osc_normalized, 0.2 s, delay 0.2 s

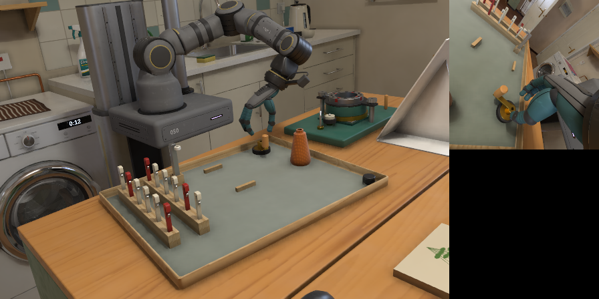R 401 72 928, 0 0 -100, -51 -86 0, 36, tips 13 15 105, 18 63 105, 3 64 105. Base. Camera 1102 -629 1264, -72 59 -36, 66 75 -9

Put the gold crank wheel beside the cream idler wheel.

[0.002, 0.000, -0.079, 0.000, 0.000, 0.000, 0.11, 0.000, 0.000, 0.000, 0.000, 0.000, 0.000, 0.000, 0.000, 0.000, 0.000, 0.000, 0.000]
